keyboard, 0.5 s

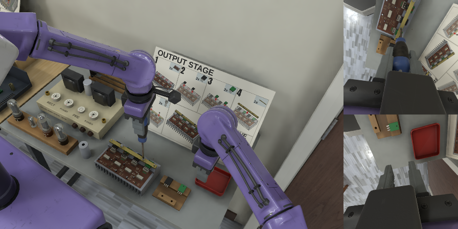R 124 738 423, 0 100 0, 53 0 85, 30. L -55 667 524, 1 100 0, 32 0 95, 29. Base. Camera 1709, 3 76 65, 100 -4 0

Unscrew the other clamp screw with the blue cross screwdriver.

L> x29
